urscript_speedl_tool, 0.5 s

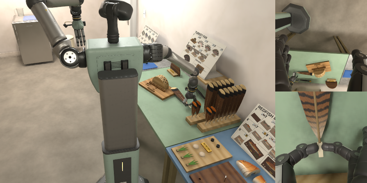R 446 1099 1486, 0 100 0, 94 0 34, 4, tips 0 -14 129, 23 86 141, 0 8 130, -23 86 142. L -407 556 1525, 0 100 0, -35 0 94, 126, tips 0 76 145, 23 -74 147, 0 -74 147, -23 -74 147. Base. Camera 1120, 1 54 84, 100 -1 0

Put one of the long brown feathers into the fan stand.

speedl(in_tool([0.000, 0.000, -0.009, 0.00, 0.00, 0.00]), a=5) # right
rq_move(255) # right
set_thumb([0.000, 0.000, 0.000]) # right
set_index([0.000, 0.000, 0.000]) # right
set_middle([0.000, 0.000, 0.000]) # right
set_ring([0.000, 0.000, 0.000]) # right
speedl(in_tool([0.000, 0.000, 0.000, 0.00, 0.00, 0.00]), a=5) # left
rq_move(0) # left
set_thumb([0.000, 0.000, 0.000]) # left
set_index([0.000, 0.000, 0.000]) # left
set_middle([0.000, 0.000, 0.000]) # left
set_ring([0.000, 0.000, 0.000]) # left
set_base([0.000, 0.000, 0.000])
